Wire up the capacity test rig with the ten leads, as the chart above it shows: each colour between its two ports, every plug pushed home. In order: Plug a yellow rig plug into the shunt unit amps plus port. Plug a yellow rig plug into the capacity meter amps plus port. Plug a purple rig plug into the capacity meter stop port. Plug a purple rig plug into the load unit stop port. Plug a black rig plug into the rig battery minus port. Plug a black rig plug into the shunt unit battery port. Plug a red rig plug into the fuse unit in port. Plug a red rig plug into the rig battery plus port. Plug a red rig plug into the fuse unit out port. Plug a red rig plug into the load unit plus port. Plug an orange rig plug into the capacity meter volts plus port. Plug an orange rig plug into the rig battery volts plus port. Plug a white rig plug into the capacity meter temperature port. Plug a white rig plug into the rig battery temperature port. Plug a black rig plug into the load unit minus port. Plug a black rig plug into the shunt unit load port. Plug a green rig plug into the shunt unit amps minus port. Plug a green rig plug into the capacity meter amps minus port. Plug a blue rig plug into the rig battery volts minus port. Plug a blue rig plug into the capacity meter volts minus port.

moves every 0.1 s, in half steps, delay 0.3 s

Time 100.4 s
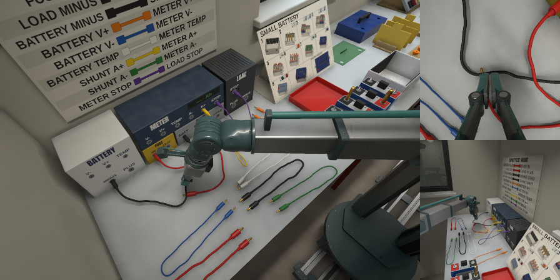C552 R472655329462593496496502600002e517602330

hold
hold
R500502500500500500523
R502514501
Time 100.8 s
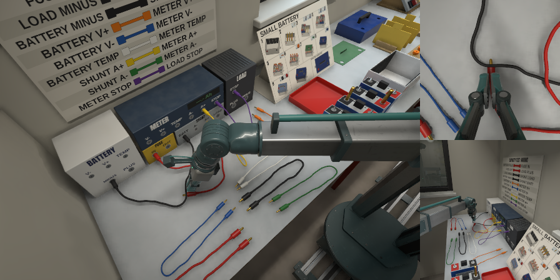C552 R475658326463592492483502599002e520604330

R504528501
R506540502
R505544504
R502546505
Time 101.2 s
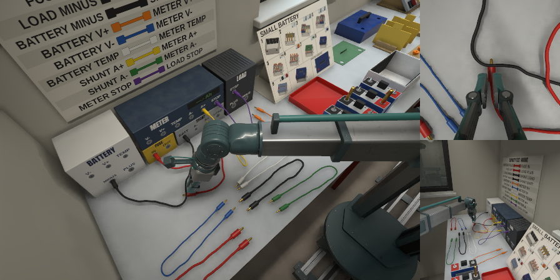C552 R475658326463592492483502599013e520604330

R500544504
R499536502
R500526500
R500516500
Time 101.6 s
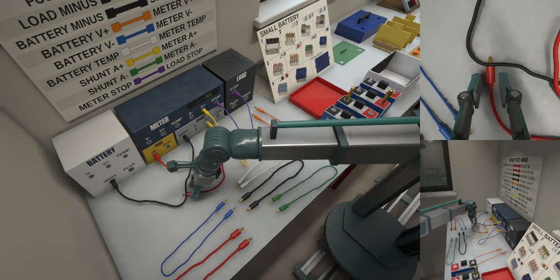C552 R476665327463592492483502599025e521609330

R500510500
hold
hold
R500500500502500501475
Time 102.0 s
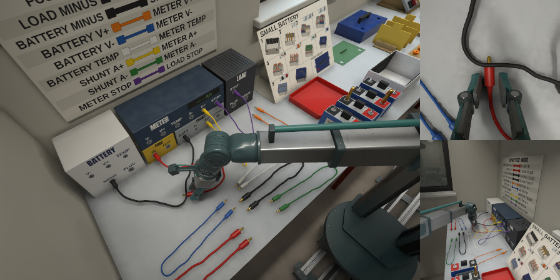C552 R476669327463592492483502599025e521614330

hold
hold
hold
hold
hold
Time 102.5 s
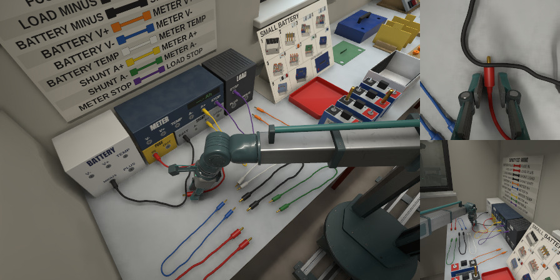C552 R476669327462592492483502599019e521614330

R500498500
R499486502
R499468502
R499444502500504500500
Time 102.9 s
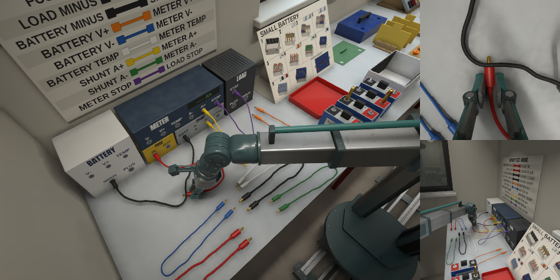C552 R476669327462592492483501599014e521614330

R499426502500508500500
R501406503500514500500
R501390503501518498500
R501380503500524500500
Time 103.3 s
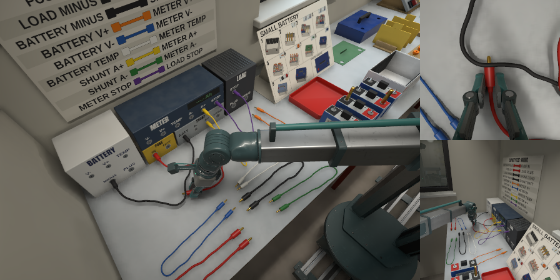C552 R476666327462592492484501599014e521611330

R501372503500528500500
R497370503500532500500
R490368505500534500500
R480374508501536498500
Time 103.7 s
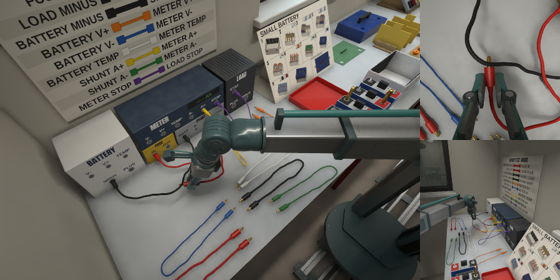C552 R476651327462593496492501600014e521598329

R469382508501538498500
R452396510501540498500
R434412510500542500500
R415432511500542500500
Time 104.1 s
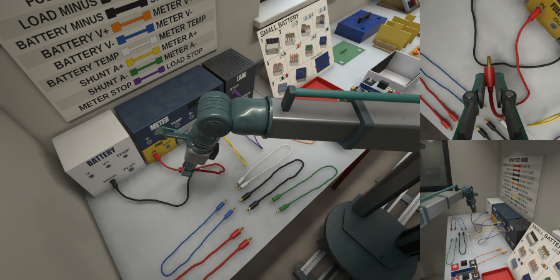C552 R475631328462593502509501600014e520580326

R402454510500544500500
R393480511500542500500
R390502514500542500500
R391526517500540500500
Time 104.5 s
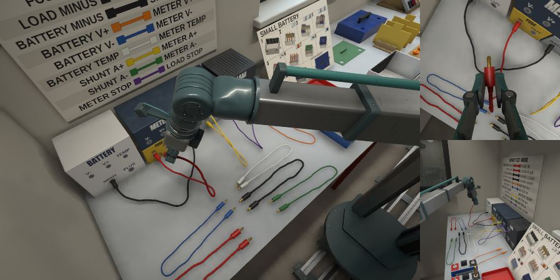C552 R466616330464593510530501595014e510568324

R393544518500540500500
R401566514500538500500
R410584511500536500500
R424598510500534500500
